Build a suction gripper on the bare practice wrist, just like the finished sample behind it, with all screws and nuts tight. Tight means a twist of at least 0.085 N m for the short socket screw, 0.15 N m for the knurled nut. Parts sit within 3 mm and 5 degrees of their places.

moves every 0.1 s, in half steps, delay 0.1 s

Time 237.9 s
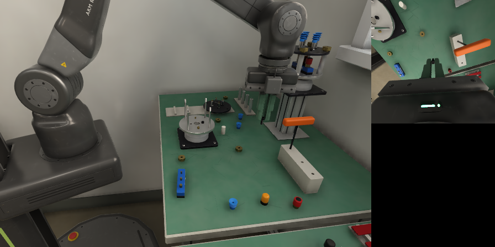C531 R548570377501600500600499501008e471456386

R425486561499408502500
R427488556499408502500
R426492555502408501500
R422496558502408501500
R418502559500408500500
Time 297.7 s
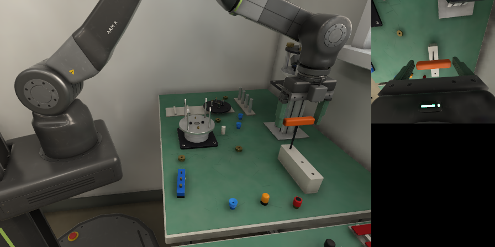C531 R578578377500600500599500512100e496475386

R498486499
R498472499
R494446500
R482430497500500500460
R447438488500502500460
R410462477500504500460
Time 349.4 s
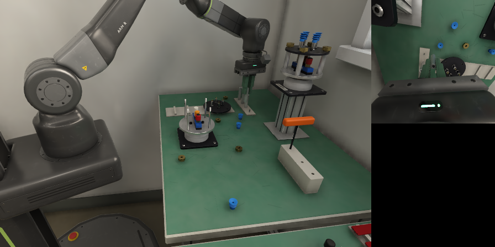C531 R558582448500600500411500454013e481472419

R414442439499428502500
R413446441499426502500
R414452439499424502500
R412456439499424502500
R417468438500428500500
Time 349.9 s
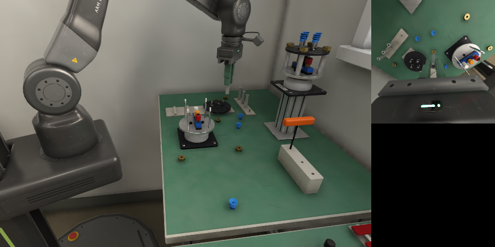C531 R534567432500600500462500407013e460454405

R421480442500434500500
R437494457497450501500
R457504473497466501500
R479508488499482502500
R495508496500494500500
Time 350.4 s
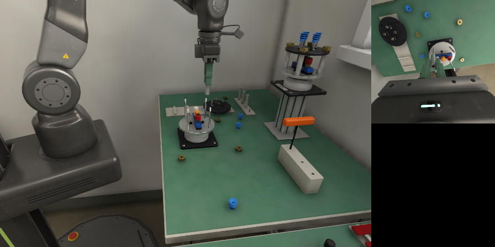C531 R518565420500600499510499400013e450448398

hold
R500502500
hold
hold
hold
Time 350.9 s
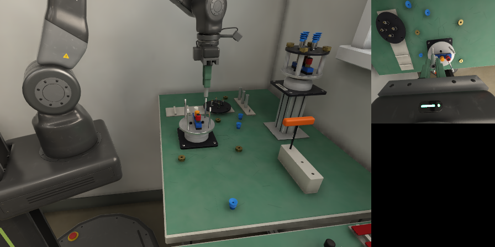C531 R518566420500600499511499401013e450448399

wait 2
R497504501
R497508501501500498500
R498506499
R498504499
R498504499
hold
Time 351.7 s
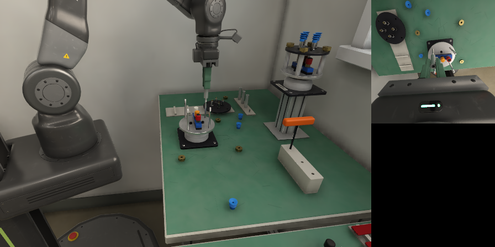C531 R518567420501600500510500401013e451448399

R500502500
R501502498
R501504498
R498504499
hold
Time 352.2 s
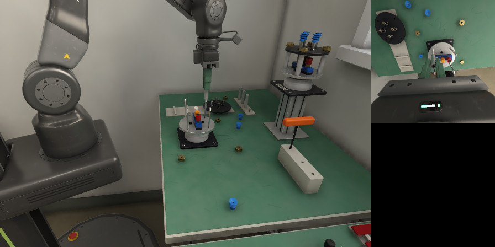C531 R518569420500600500511500401013e452449400

hold
hold
R498504499
R498512499
R499524497
R499532497
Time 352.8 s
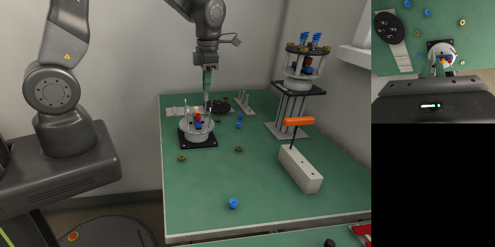C531 R518571420501600500511500401013e453449401

R499542497
R499548497
R501548498
R501540498
R501530498
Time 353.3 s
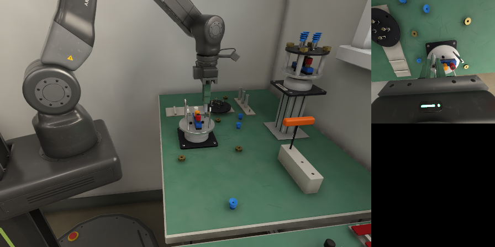C531 R518583420500600500510499401013e461454405

R499520497501500498515
R499510497501500498510
R500506500
hold
hold
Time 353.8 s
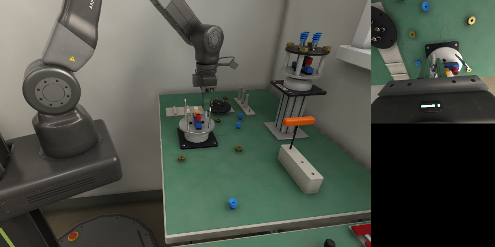C531 R519587420501600500510500401028e463455406

hold
hold
hold
R498486499
R499470497
R501446498
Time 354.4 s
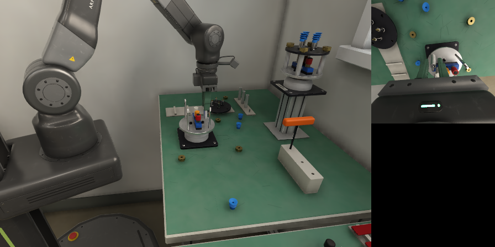C531 R519584420501600500511500401023e461454405

R506422502
R516406515
R530408528499500502503
R551452552
R571502572
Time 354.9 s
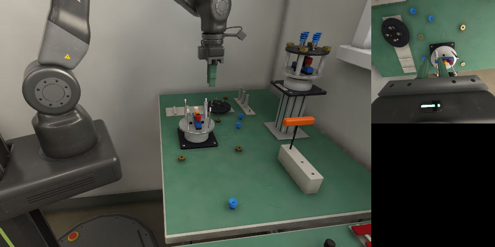C531 R526564427501600500511500401023e455450402

R584534583
R584544583
R579548579
R577552574
R579556573
